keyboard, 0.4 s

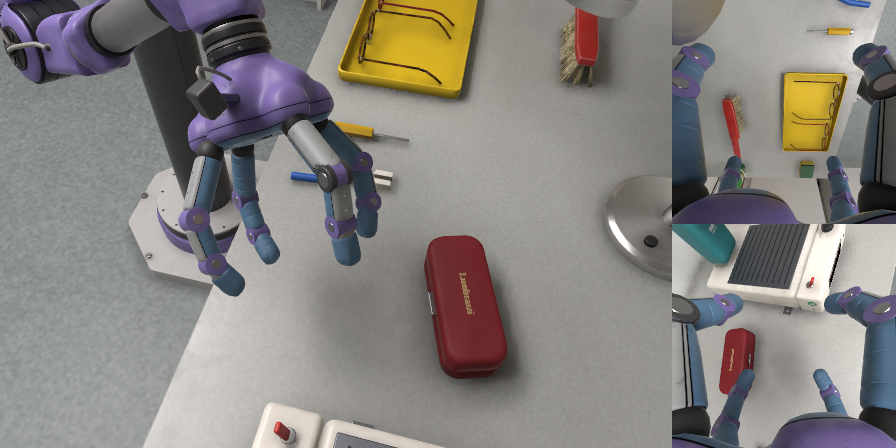R -33 455 304, 29 67 -69, -53 71 46, 132, tips 0 -76 179, 75 0 179, 0 76 179, -76 0 179. L 193 324 685, 0 100 0, -85 0 -53, 195, tips 0 110 179, 110 0 179, 0 -110 179, -110 0 179. Camera 622, 0 81 59, 100 0 0

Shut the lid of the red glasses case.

esc
